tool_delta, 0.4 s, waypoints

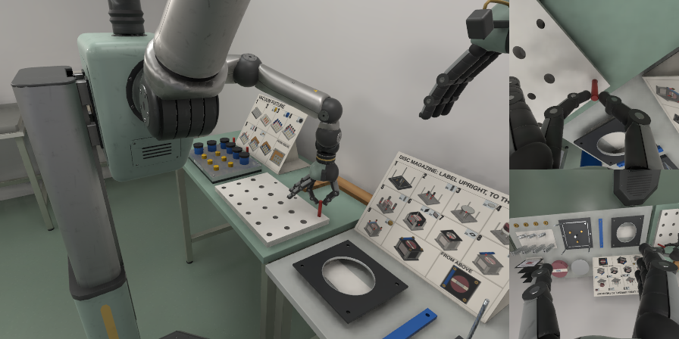R 313 123 399, 0 100 0, -50 0 87, 126, tips 0 -75 145, 23 74 147, 0 74 147, -23 74 147. L 226 557 889, 0 100 0, 97 0 -26, 11, tips 0 16 145, 23 -103 129, 0 -12 147, -23 -102 129. Base. Camera 622, 0 45 89, 100 -1 0

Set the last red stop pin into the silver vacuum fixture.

R500500500500500500500 L501500494500500500489t500486494i500506505m500522490r500506505 B500500500
